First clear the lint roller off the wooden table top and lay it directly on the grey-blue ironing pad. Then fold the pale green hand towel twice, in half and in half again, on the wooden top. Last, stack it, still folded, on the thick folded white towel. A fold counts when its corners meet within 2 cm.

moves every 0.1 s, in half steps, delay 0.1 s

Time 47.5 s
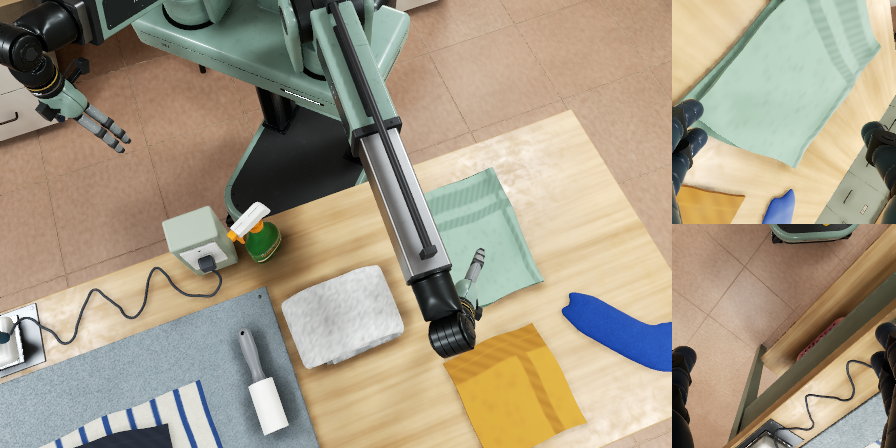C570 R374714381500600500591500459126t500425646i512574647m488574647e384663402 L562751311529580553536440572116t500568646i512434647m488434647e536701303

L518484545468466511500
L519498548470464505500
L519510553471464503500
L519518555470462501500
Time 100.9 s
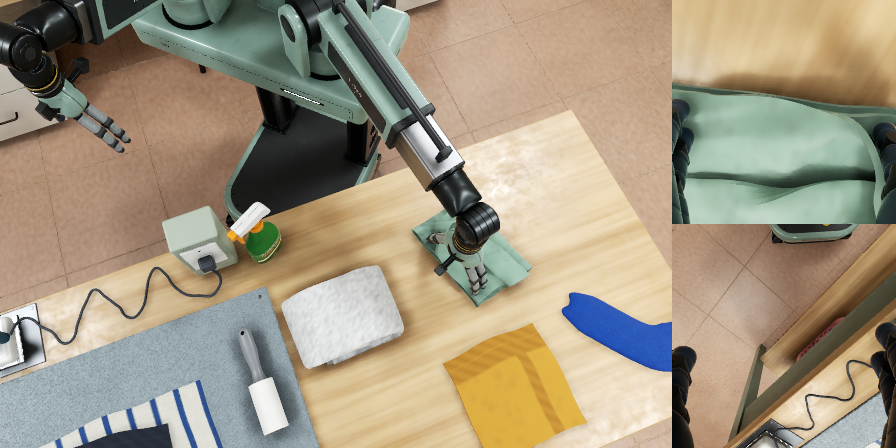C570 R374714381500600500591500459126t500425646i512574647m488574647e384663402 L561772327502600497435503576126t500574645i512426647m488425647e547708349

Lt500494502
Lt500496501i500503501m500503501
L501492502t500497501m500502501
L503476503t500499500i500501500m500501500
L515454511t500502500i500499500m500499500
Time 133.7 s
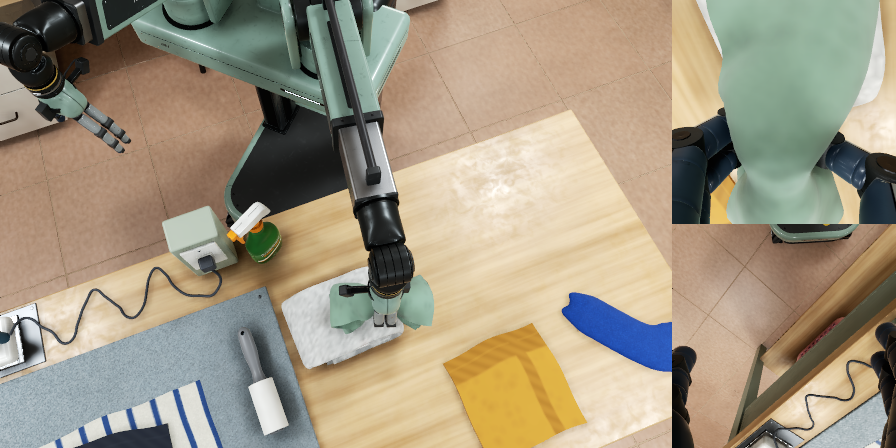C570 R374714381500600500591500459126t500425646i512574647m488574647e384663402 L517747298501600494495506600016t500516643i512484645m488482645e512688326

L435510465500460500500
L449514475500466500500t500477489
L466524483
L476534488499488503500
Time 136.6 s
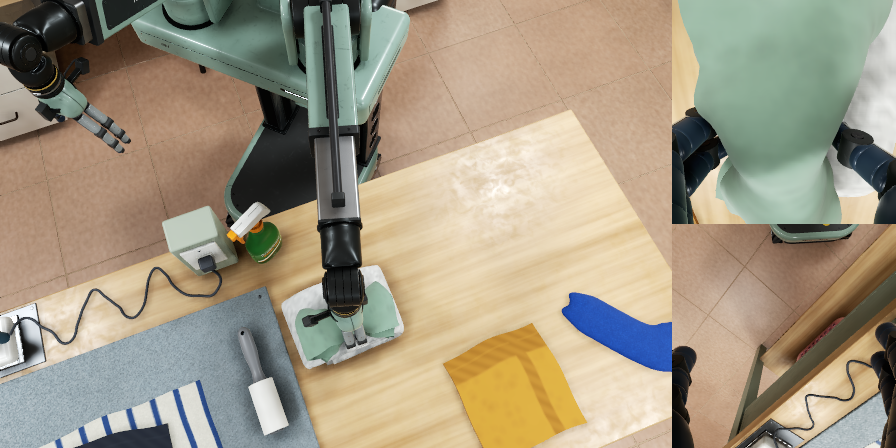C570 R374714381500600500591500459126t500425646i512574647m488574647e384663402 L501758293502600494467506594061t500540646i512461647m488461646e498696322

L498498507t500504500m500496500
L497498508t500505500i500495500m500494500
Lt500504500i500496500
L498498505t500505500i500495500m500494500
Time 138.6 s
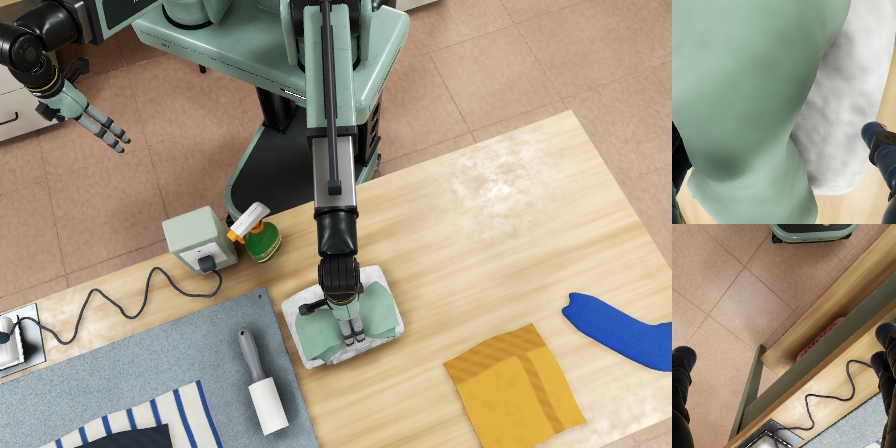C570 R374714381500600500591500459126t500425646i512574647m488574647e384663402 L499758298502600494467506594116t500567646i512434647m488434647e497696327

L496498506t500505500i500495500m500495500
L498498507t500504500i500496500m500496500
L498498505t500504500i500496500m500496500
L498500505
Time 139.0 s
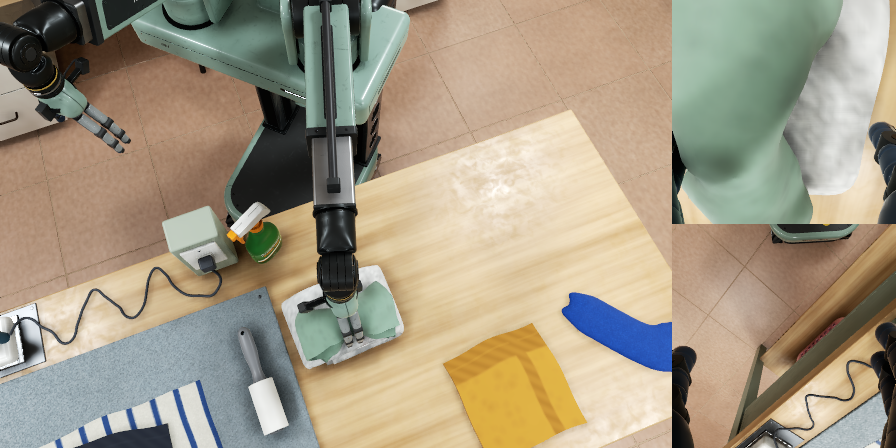C570 R374714381500600500591500459126t500425646i512574647m488574647e384663402 L499758299502600494467506594126t500573646i512428647m488428647e496696328

hold
hold
L500498500
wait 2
L500480500t500490500i500510500m500505500
L500458500
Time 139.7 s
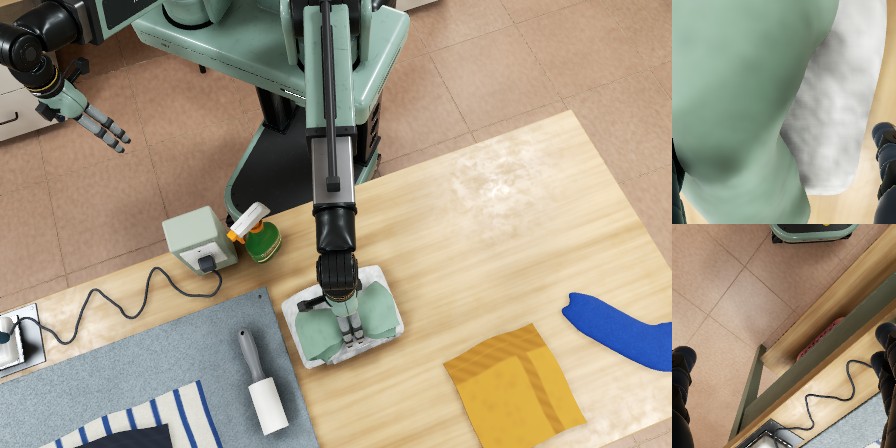C570 R374714381500600500591500459126t500425646i512574647m488574647e384663402 L498758300502600494467506594126t500575646i512426647m488426646e496697328

L500426500t500496500i500504500m500505500
L500406500500504500500t500499499i500503499m500504500
L498414501502514499500t500499500m500505500
L498438501502528499500t500495501i500506501m500505501
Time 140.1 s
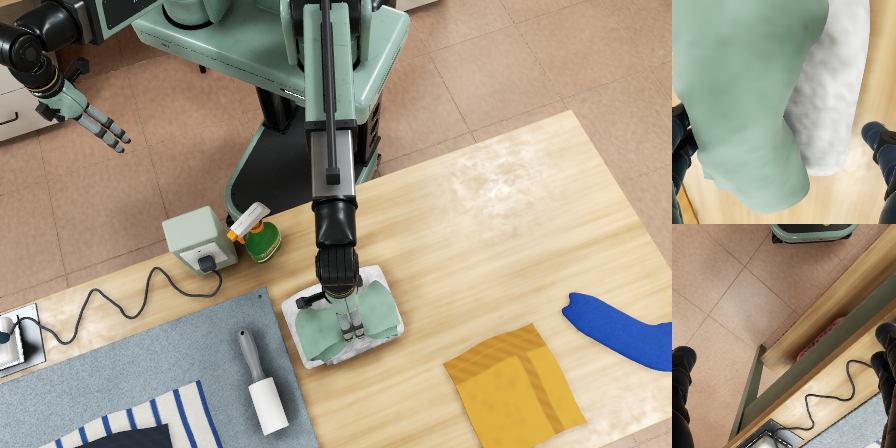C570 R374714381500600500591500459126t500425646i512574647m488574647e384663402 L498748300502600494467506594118t500568646i512434647m488432647e496688328

L498468501502538499500t500498500i500501500m500502500
L498486501502546499500t500493501i500506501m500505501
L498494501503562497500t500501499i500499499m500499499
L498496501503576497500t500495501i500504501m500504501
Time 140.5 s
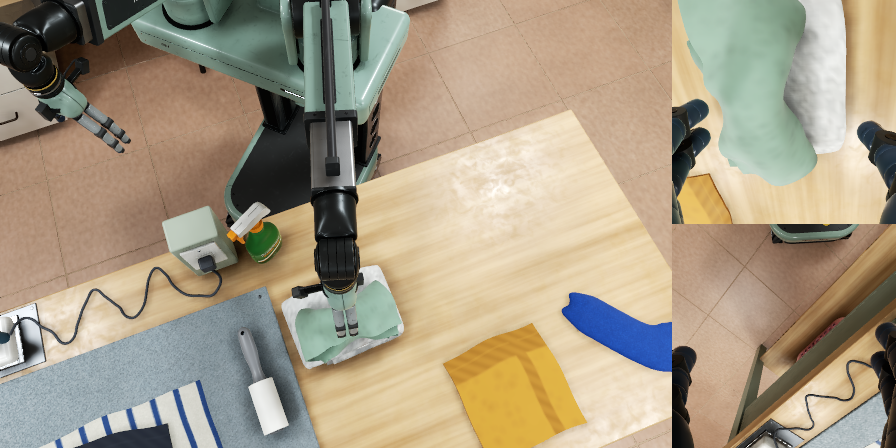C570 R374714381500600500591500459126t500425646i512574647m488574647e384663402 L498740300501600495486505599109t500563646i512438647m488437647e497682328

L498498501504588499500t500504499i500496499m500498499
L498498501504592499500
L498498501504594499500
L498498501504594499500
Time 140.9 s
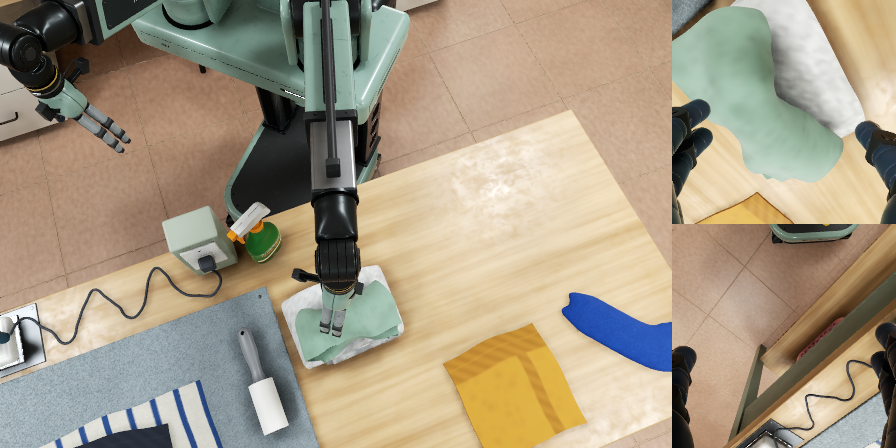C570 R374714381500600500591500459126t500425646i512574647m488574647e384663402 L498740300500600496534503594109t500564646i512438647m488437647e497682327

L496498501504594499500i500499500
L498500501504592499500
L498510501502576499500
L498520501502558499500
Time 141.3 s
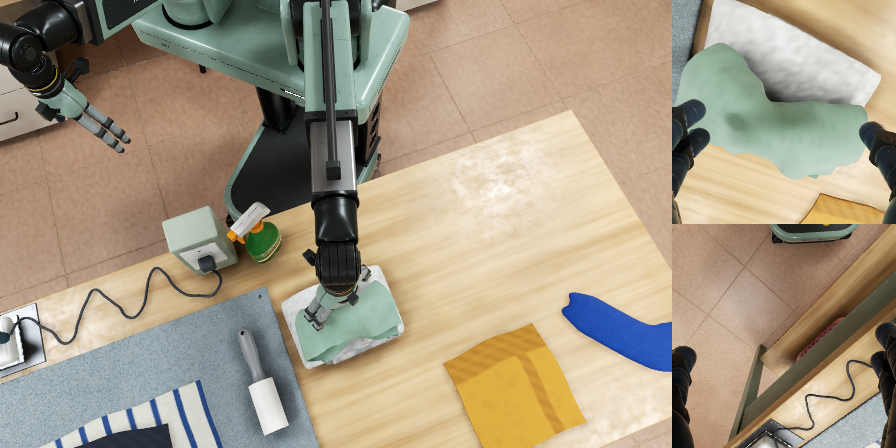C570 R374714381500600500591500459126t500425646i512574647m488574647e384663402 L498740300500600499578501562112t500565646i512436646m488436646e497682326

L498528501500538500500
L498530501500524500500
L500522500500514500500
hold
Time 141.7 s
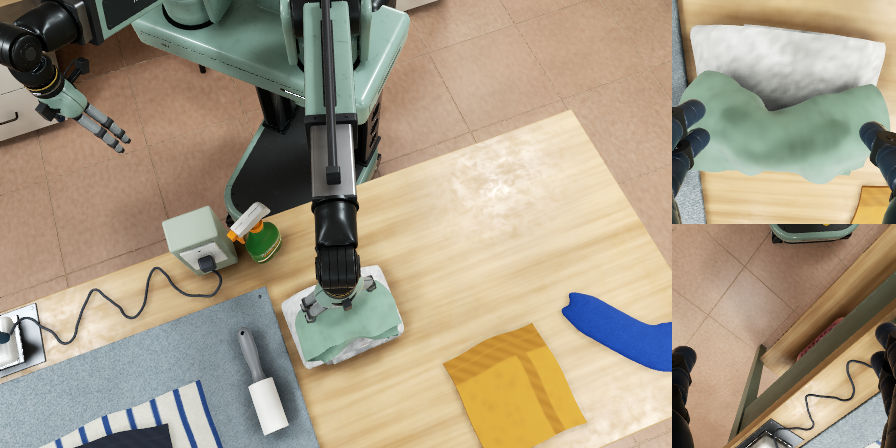C570 R374714381500600500591500459126t500425646i512574647m488574647e384663402 L497744300500600499593501538112t500565646i512436646m488436646e497685326

L500502500
hold
hold
L498512501
L498526501500498500500
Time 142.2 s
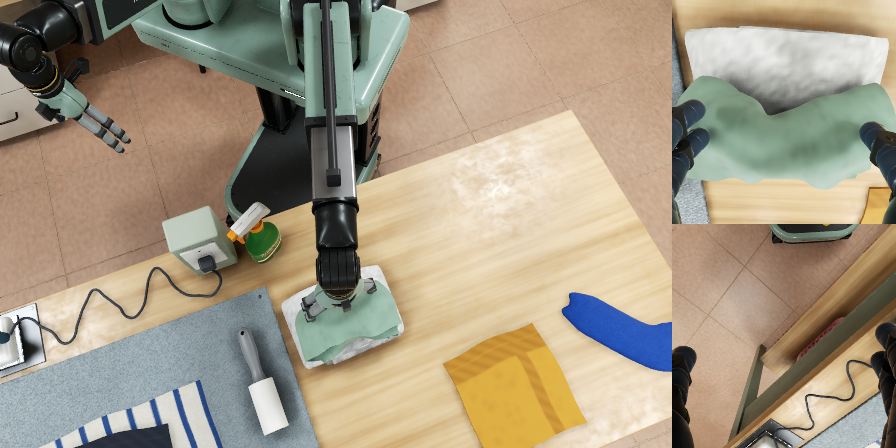C570 R374714381500600500591500459126t500425646i512574647m488574647e384663402 L498746300500600499594501535112t500565646i512436646m488436646e497686326

L498538501
L500542500501498502500
L500538500
L500532500
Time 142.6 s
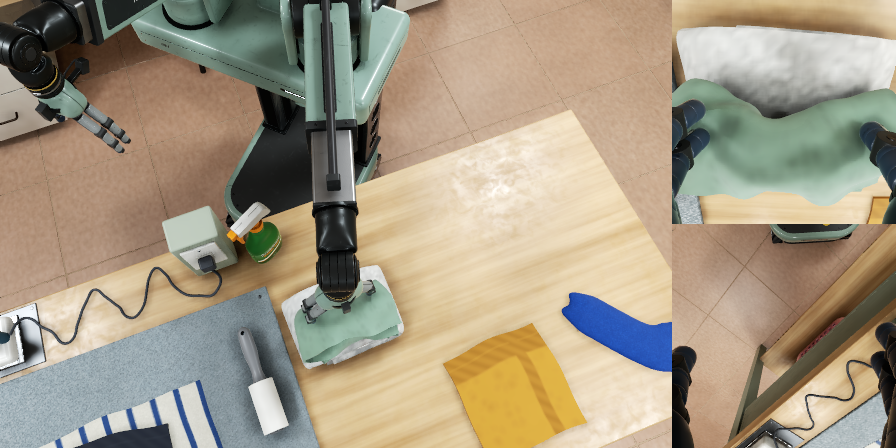C570 R374714381500600500591500459126t500425646i512574647m488574647e384663402 L497751300499600500593501536112t500565646i512436646m488436646e497691326

hold
hold
L500502500
Lt500499500
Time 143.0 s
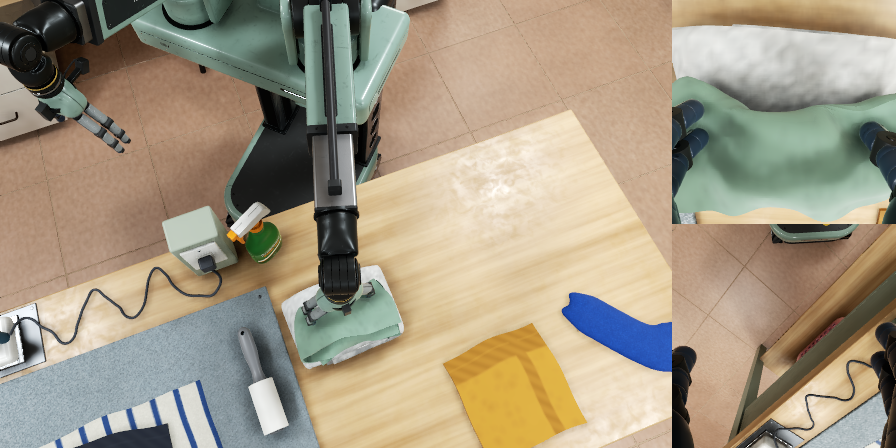C570 R374714381500600500591500459126t500425646i512574647m488574647e384663402 L497755300499600500593502536113t500565645i512435646m488435646e497694326

Li500502501m500501501
hold
L500502500
L500504500i500503501
hold
Li500503500m500502500
hold
L500504500i500503500
hold
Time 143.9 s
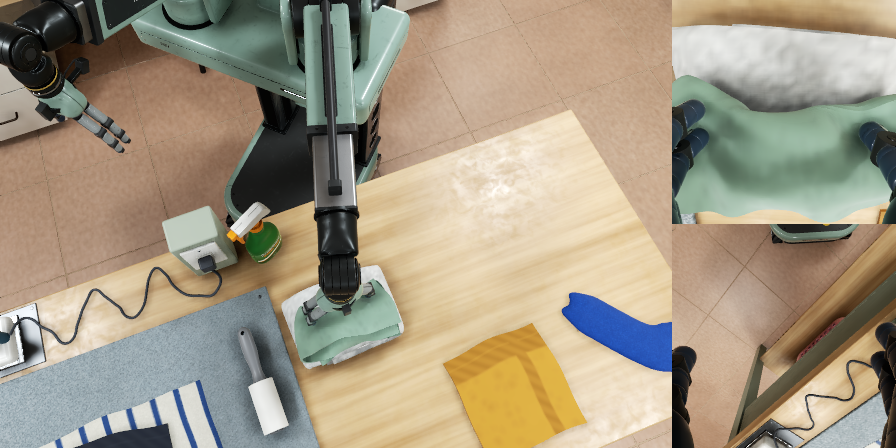C570 R374714381500600500591500459126t500425646i512574647m488574647e384663402 L497756300498600499593502536112t500565645i512436646m488436646e497694326

hold
Lm500502501
Li500503501
hold
hold
L500504500
L500508500
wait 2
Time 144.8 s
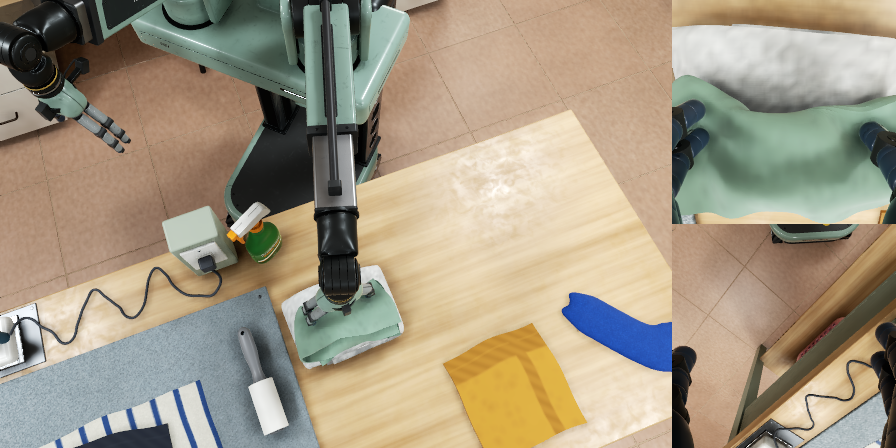C570 R374714381500600500591500459126t500425646i512574647m488574647e384663402 L497756300498600499593502536112t500565645i512436646m488436647e497695326

L501504502m500503501
L498504507
L498506512
L495504515t500499501
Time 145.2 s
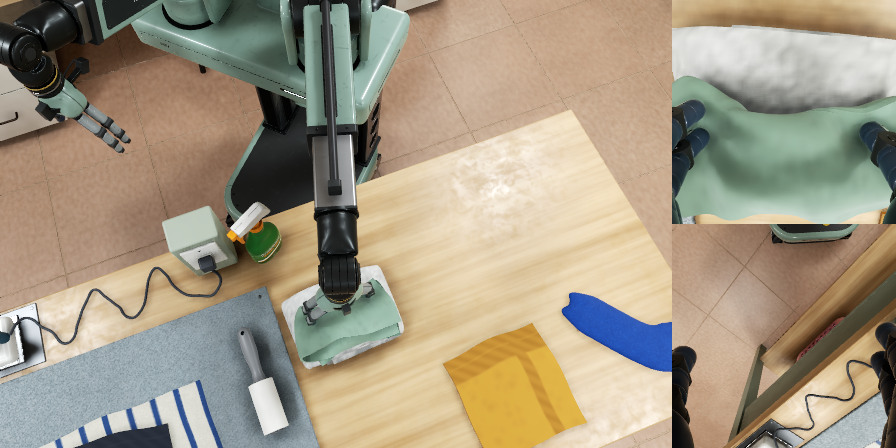C570 R374714381500600500591500459126t500425646i512574647m488574647e384663402 L497756301498600499593502536112t500565645i512436646m488436647e497695326

L496504517i500504501
L494504517m500503500
Li500502501
hold
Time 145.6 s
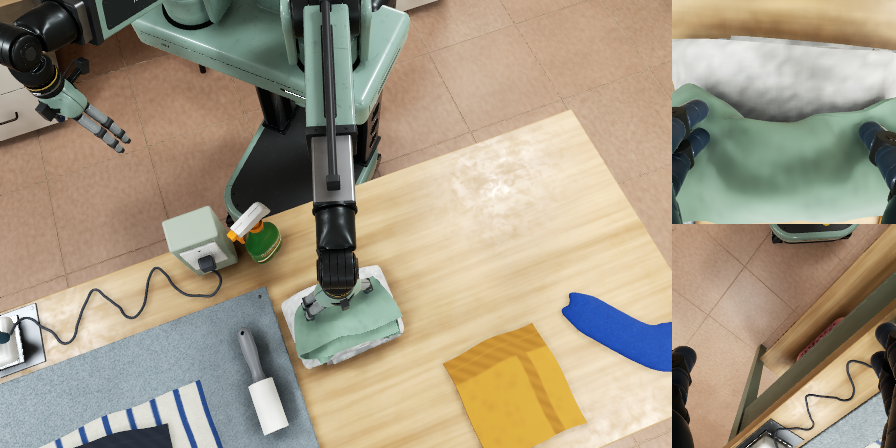C570 R374714381500600500591500459126t500425646i512574647m488574647e384663402 L496757303499600499593502536111t500565646i512438647m488436647e496695328

L498502505
Li500499500m500502501
Lt500499500
hold
Li500499499
L501504497i500498499
L503504492t500500499
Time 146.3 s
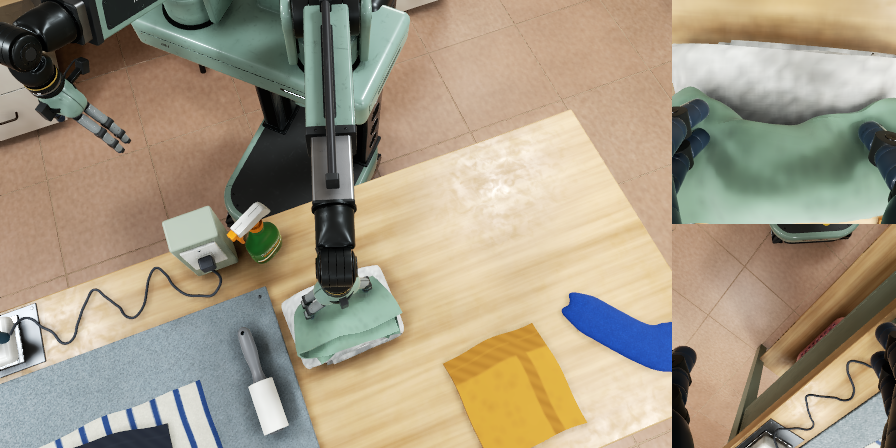C570 R374714381500600500591500459126t500425646i512574647m488574647e384663402 L496757304499600499593502536110t500565646i512438647m488436646e496695329

L505502485
L507502480i500498499
L508500477m500502501
L510500477
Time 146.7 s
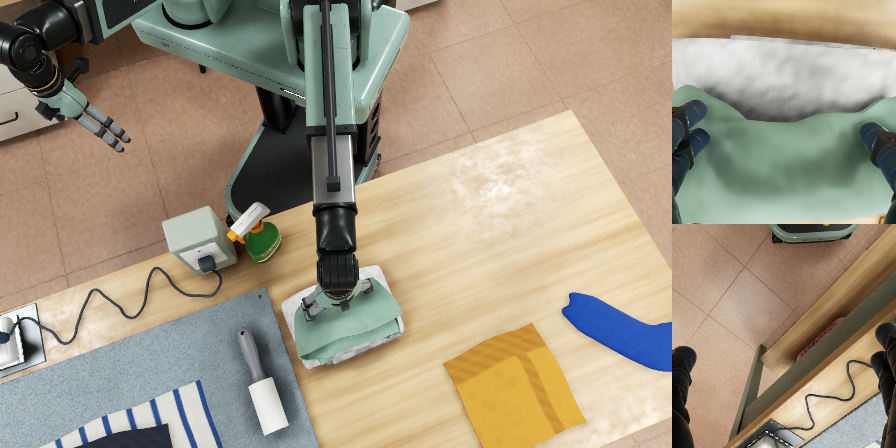C570 R374714381500600500591500459126t500425646i512574647m488574647e384663402 L497757302498600500593502536111t500565645i512437647m488436646e497696327

L510500477t500499501i500499500
L508500477
L507500480
L507500480
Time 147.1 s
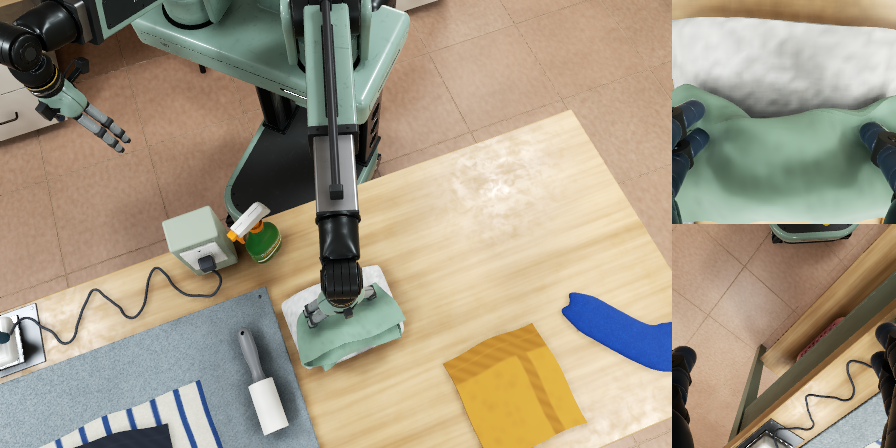C570 R374714381500600500591500459126t500425646i512574647m488574647e384663402 L498757299498600500593502536112t500565645i512436646m488436647e498695324

L506498483
L506498483
hold
hold
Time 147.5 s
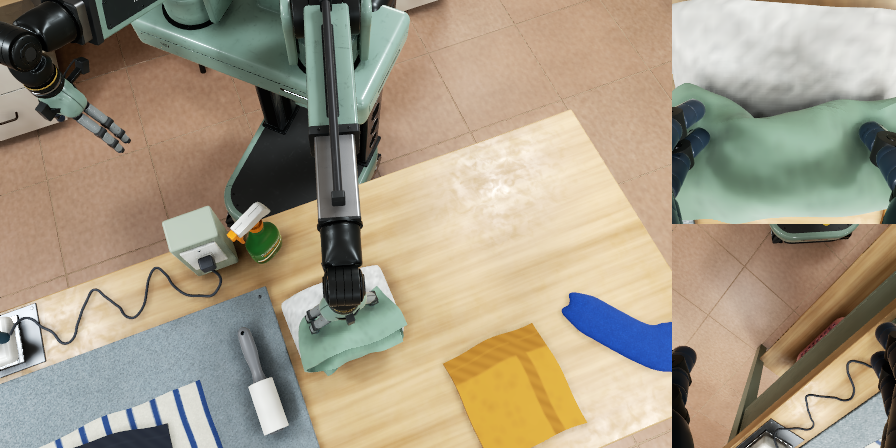C570 R374714381500600500591500459126t500425646i512574647m488574647e384663402 L499756296498600500593502536112t500565645i512436646m488436647e499695321

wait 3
L501502497t500505500i500496500m500497500
L504504499t500506500m500496500
L506504500t500511499i500492500m500491500
L510502503t500511499i500493501m500490500
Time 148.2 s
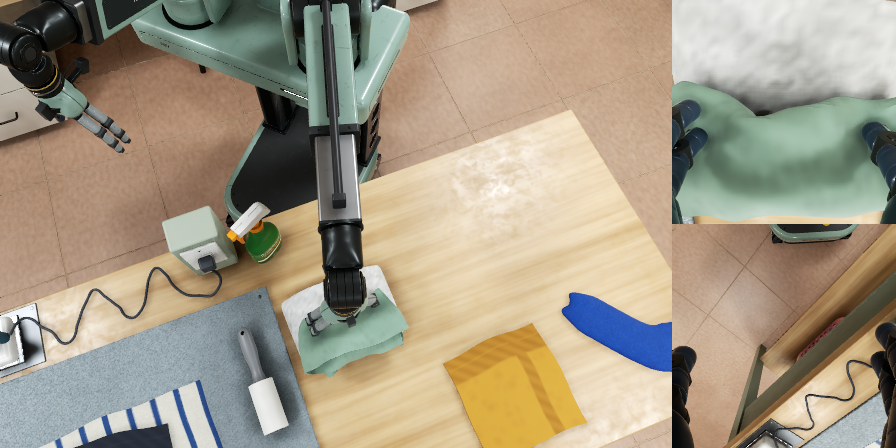C570 R374714381500600500591500459126t500425646i512574647m488574647e384663402 L499757295499600500593501536118t500568646i512432646m488434647e499695320

L515500505t500510498i500495500m500490499
L520500507t500505499m500493499
L524502508m500496499
L525502509t500500499
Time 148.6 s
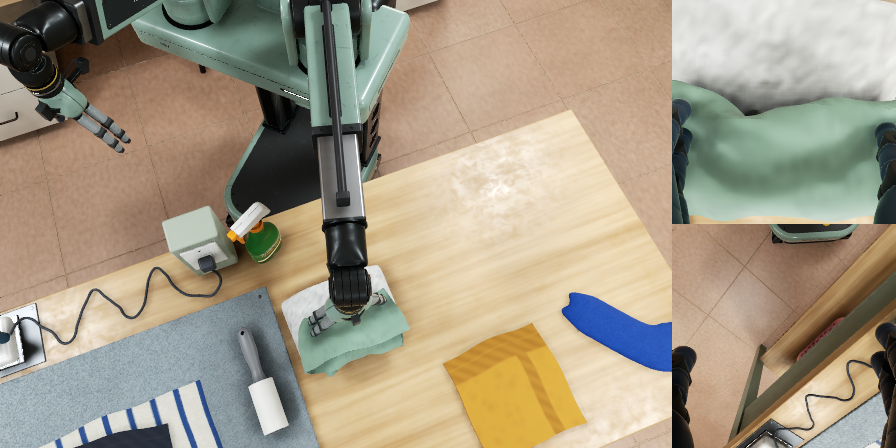C570 R374714381500600500591500459126t500425646i512574647m488574647e384663402 L502757296499600500593502536126t500577645i512426646m488422646e500695321

L527502509t500499500m500502501
L525500509m500504502
L524500508i500501501m500506502
L522500506t500499500m500507502
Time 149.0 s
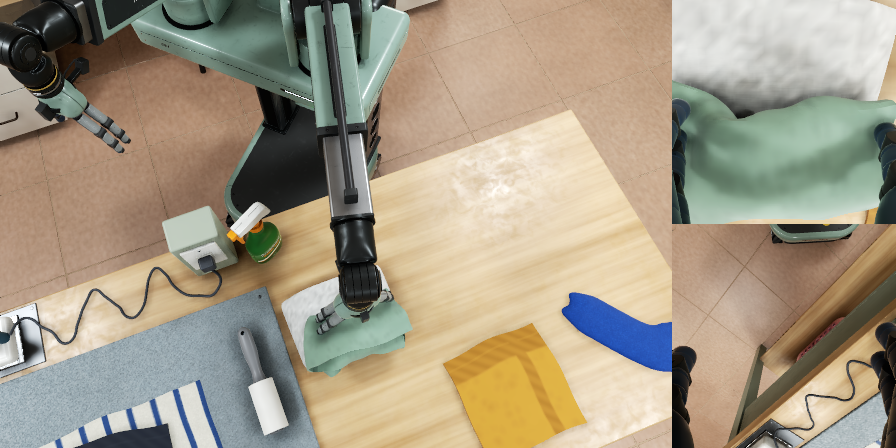C570 R374714381500600500591500459126t500425646i512574647m488574647e384663402 L506757298499600500593502536126t500576645i512425646m488419645e504696323

L517500506m500508502
Lm500508502
Lm500508502
Lm500508502
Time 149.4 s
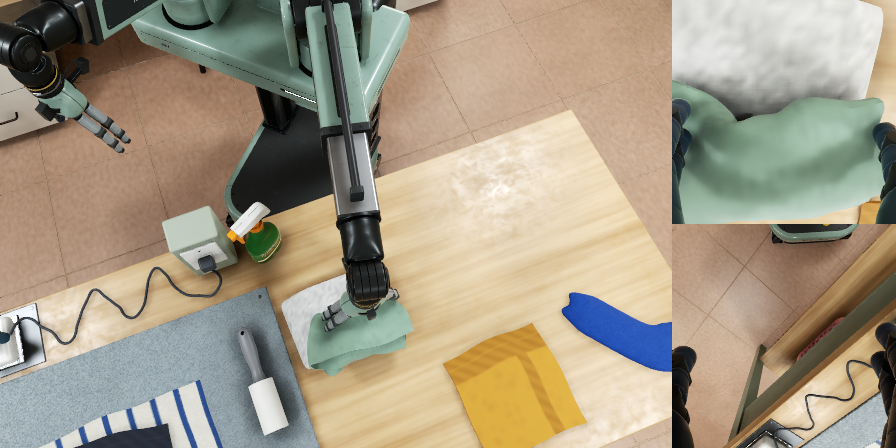C570 R374714381500600500591500459126t500425646i512574647m488574647e384663402 L508757298498600499593502536126t500575645i512426647m488423645e506696324

Lm500508503
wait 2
L503486501m500507503
L505468502t500497501i500504500m500510503
L516448502498500505500t500487501i500512500m500515501
L527436502494502513500m500512500
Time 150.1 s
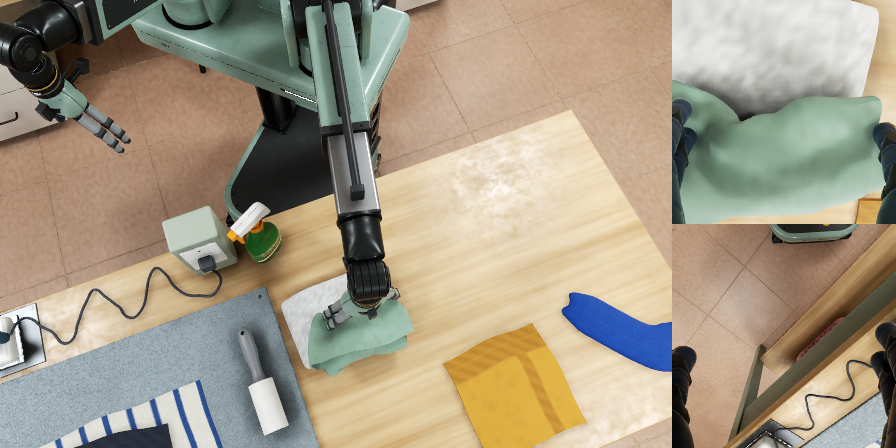C570 R374714381500600500591500459126t500425646i512574647m488574647e384663402 L509755299498600500593502536126t500575645i512427647m488428647e507694324

L543438500490502523500t500489500i500510499m500509499
L558450499487504533500t500493499i500510499m500509499
L568460499486506540500t500495499i500511499m500510499
L571468500485506543500t500494500i500511500m500511500
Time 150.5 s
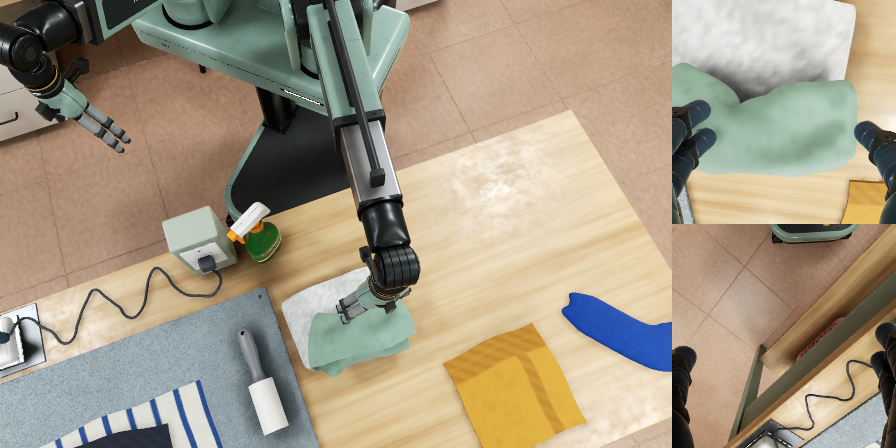C570 R374714381500600500591500459126t500425646i512574647m488574647e384663402 L515745299487599495593514535102t500561646i512441647m488442647e517686326

L570476498485506544500t500493500i500512500m500512500
L568484497485504544500t500492500i500513500m500512500
L565498496485504544500t500492500i500511500m500510500
L562510495485502544500t500492500i500505500m500505500
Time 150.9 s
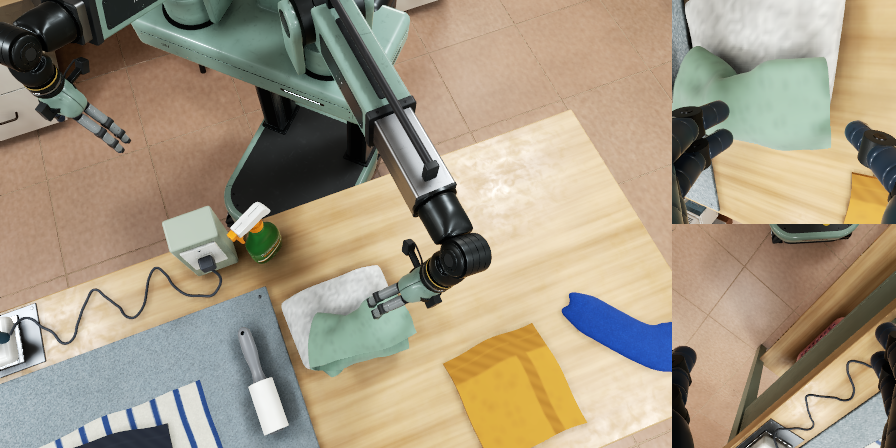C570 R374714381500600500591500458126t500425646i512574647m488574647e384663402 L526741298462592488587540529081t500553646i512455646m488456647e540686329

L562518493485502544500t500492500i500503500m500503500
L561522491485502544500t500491500i500502500
L559524492487502544500t500495499i500507499m500507499
L557528492486502542500t500499500i500501500m500501500
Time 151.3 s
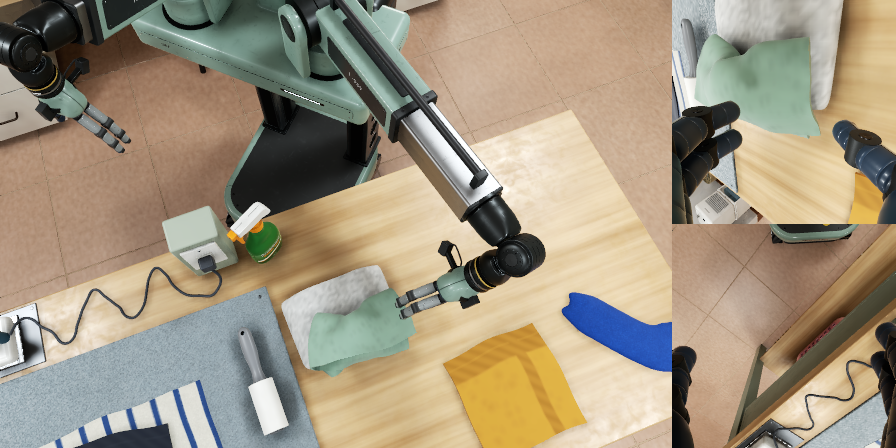C570 R374714381500600500591500459126t500425646i512574647m488574647e384663402 L537743297439577481573564523066t500544646i512461646m488461647e560696330

L551540493486502542500t500494500i500505500m500505500
L542554492488502539500t500498500i500498500m500497500
L529558493489500532500i500498500m500498500
L517550495492500524500
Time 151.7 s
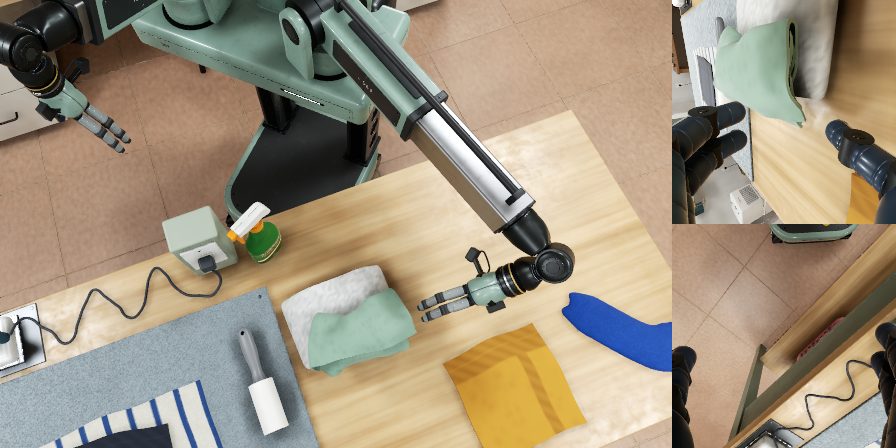C570 R374714381500600500591500459126t500425646i512574647m488574647e384663402 L545749295422558477555582517057t500539646i512465646m488465646e578711329

L508532499
L502516499
hold
L499500498500500500500
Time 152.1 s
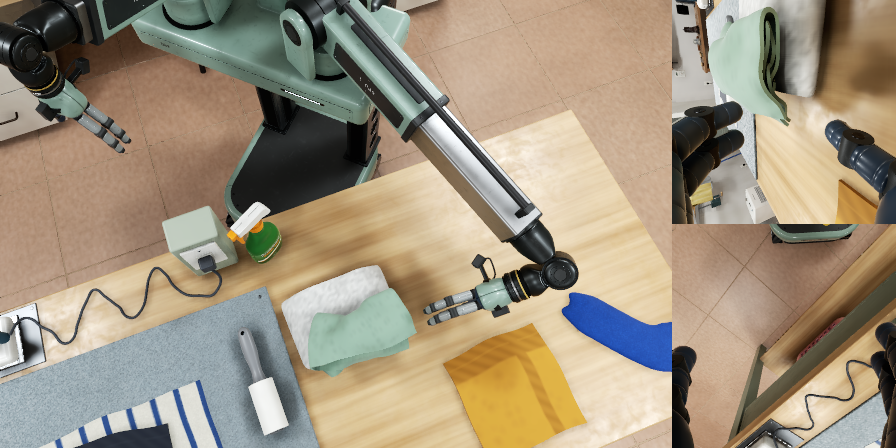C570 R374714381500600500591500459126t500425646i512574647m488574647e384663402 L548756295416548475546588514060t500539645i512462646m488463646e583722329

hold
hold
L496488500500502496500t500501500i500499500m500498500
L491478499502506488500
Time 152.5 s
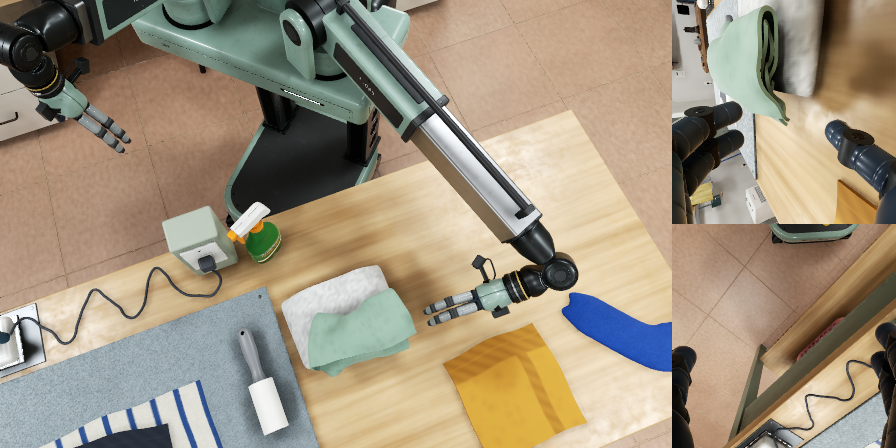C570 R374714381500600500591500459126t500425646i512574647m488574647e384663402 L548756294416548475546588514060t500539645i512462646m488462646e583722329

L487464499503512480500m500499500
L482454498504516473500
L477444496506520467500
L473440496508522465500
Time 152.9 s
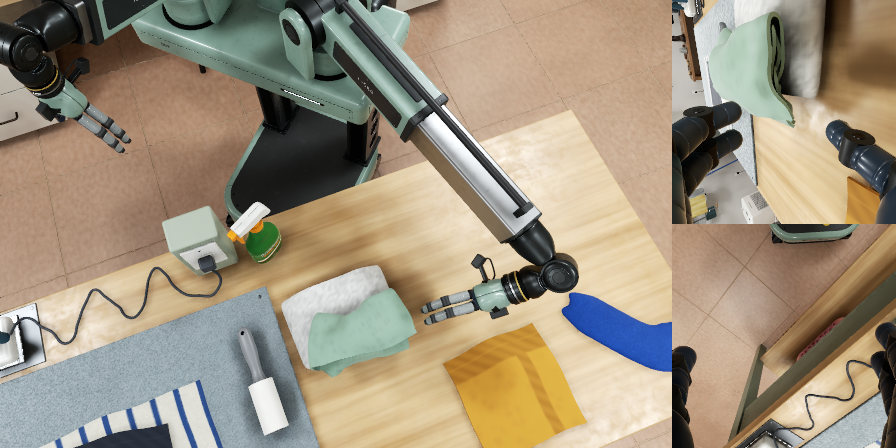C570 R374714381500600500591500459126t500425646i512574647m488574647e384663402 L546752294420556480555583512061t500540645i512462646m488461646e580714326

L470444495507524463500
L464452495503526464500
L455464496499530466500
L447474497496532469500
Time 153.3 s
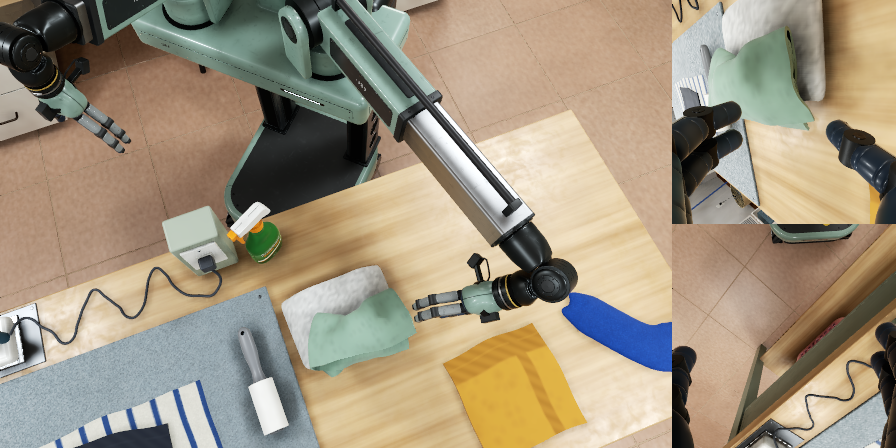C570 R374714381500600500591500459126t500425646i512574647m488574647e384663402 L542743294431572493572569506061t500540645i512461646m488461646e570698319

L442480495495534470500
L440484496493536471500
L438486496493536471500
L438488496493536471500
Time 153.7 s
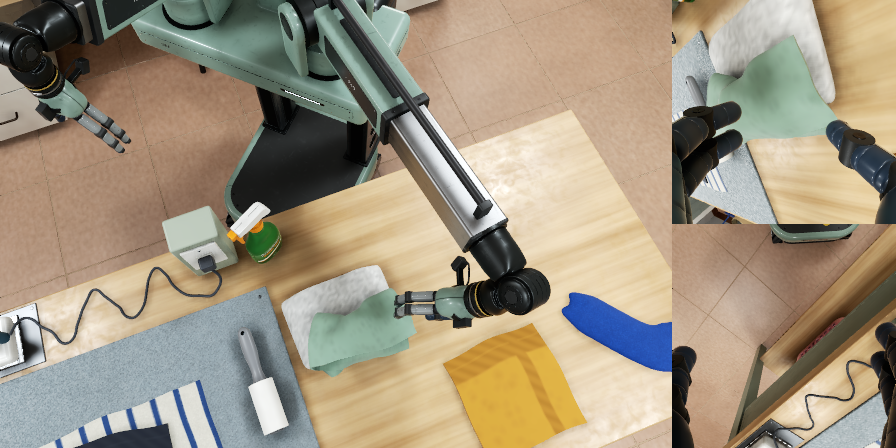C570 R374714381500600500591500459126t500425646i512574647m488574647e384663402 L533739293445584503583555489061t500540645i512461646m488461646e555689314

L437486497493534472500
L437486497493534472500
L437488497493534472500
L438488496493536471500
